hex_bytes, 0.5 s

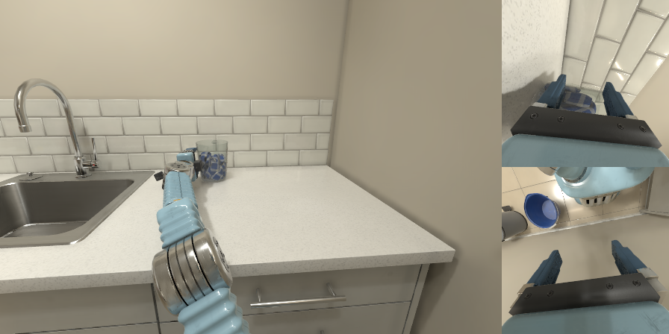R 353 259 -201, 0 100 0, -9 0 100, 94. L -216 213 790, -4 4 100, -8 -100 3, 70. Camera 1201, 0 29 96, 100 0 0

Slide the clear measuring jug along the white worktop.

8008008008008008000006157CD88D8CB7407FB416
